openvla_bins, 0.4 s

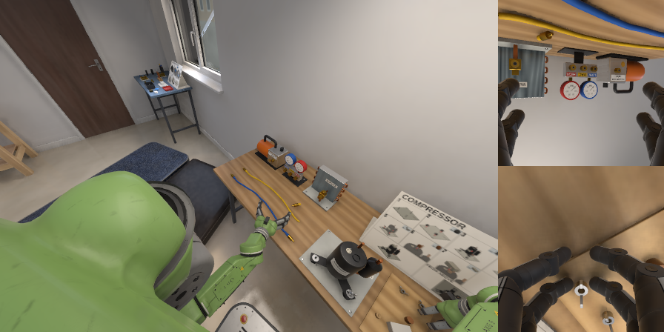R 658 543 597, 0 72 69, -99 10 -10, 17, tips 18 -17 147, 18 17 147, -18 16 147, -18 -16 146. L 118 214 790, 44 -36 82, -89 -31 34, 126, tips 18 71 147, 18 -71 147, -18 -71 147, -18 71 146. Base. Camera 825, 0 -72 -69

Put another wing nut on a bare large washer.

128 128 128 128 128 128 5 128 134 128 128 123 128 128 122 128 128 134 128 128 128 128 128 128 128 254 128 128 128 128 128 128 128 128 128 128 128 128 128 128 128
